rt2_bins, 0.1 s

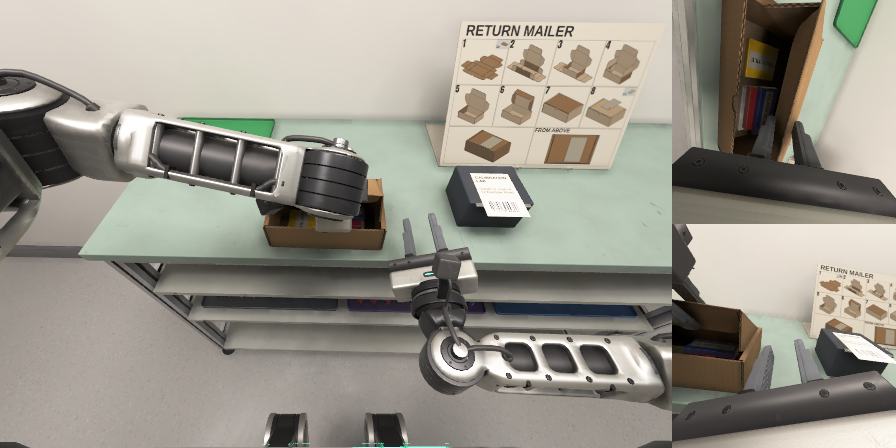R 392 -141 91, 100 -4 -4, -2 -93 37, 30. L 448 0 109, 68 -1 -74, 74 -2 68, 24. Base. Head 0 52. Camera 114 0 444, 62 0 -78, 0 -100 0

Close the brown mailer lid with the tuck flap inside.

0 127 117 130 99 129 129 185 126 128 125 128 137 128 185 128 128 128 128 128
